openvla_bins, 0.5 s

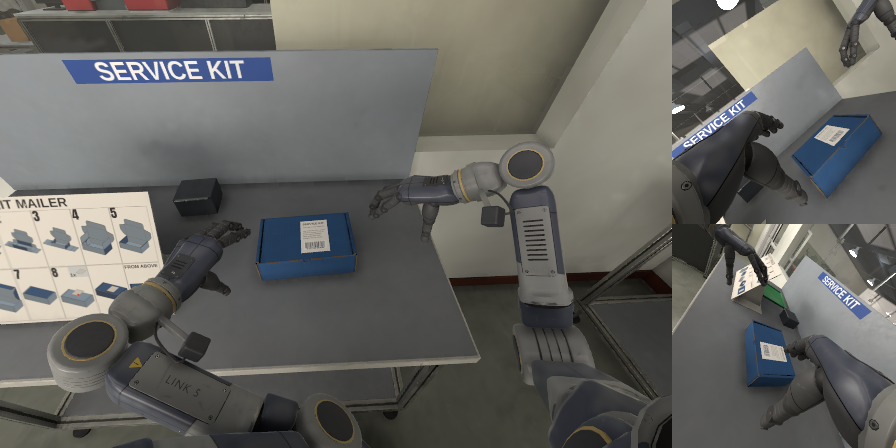R 130 2 555, -24 62 75, -90 -43 8, 96, tips 15 -12 123, 21 104 125, 4 106 126, -12 107 121, -28 104 102. L -195 71 513, 20 14 97, -26 96 -9, 96, tips 15 12 123, 21 -106 124, 4 -106 125, -13 -106 122, -28 -102 104. Base. Camera 1472, 0 -71 -71

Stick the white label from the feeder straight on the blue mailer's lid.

done
